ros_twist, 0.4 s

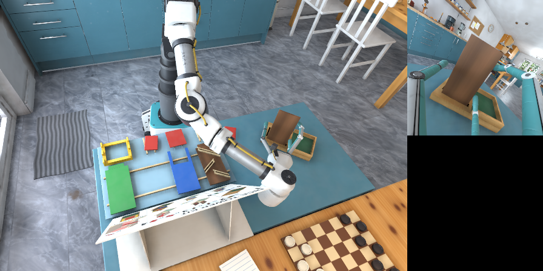R 453 -524 853, 44 90 -6, 90 -44 1, 117, tips 0 -82 201, 49 29 199, -47 28 199. Base. Camera 30 -1106 1572, 10 61 -78, 99 -7 7

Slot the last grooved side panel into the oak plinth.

twist: {linear: {x: -0.020, y: -0.050, z: 0.159}, angular: {x: 0.00, y: 0.04, z: 0.00}}
gripper: {position: 0.119}
thumb: {thumb_x: 0.000, thumb_y: -0.007, thumb_z: -0.003}
index: {index_x: 0.000, index_y: 0.000, index_z: 0.000}
middle: {middle_x: 0.000, middle_y: 0.000, middle_z: 0.000}
cmd_vel: {linear: {x: 0.000, y: 0.000}, angular: {z: 0.000}}
